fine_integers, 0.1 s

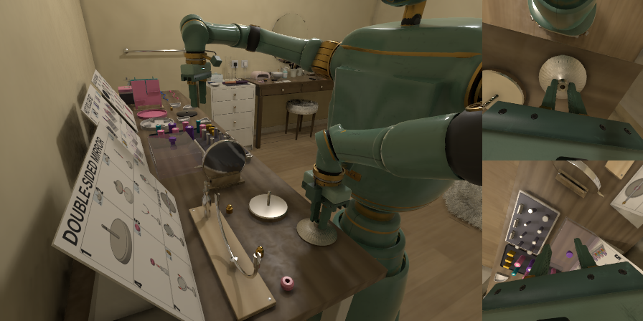R 491 -386 253, 0 0 -100, 74 68 0, 45. L 326 68 40, 0 0 -100, -1 100 0, 20. Camera 721 429 459, -39 -80 -45, -90 43 2
49150,-38613,25343,-12636,-28726,-33,4498,32647,6816,4038,114,-31392,56,2041

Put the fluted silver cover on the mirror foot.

49149,-38606,25345,-12634,-28726,-31,4498,32692,6747,4576,115,-31391,55,0
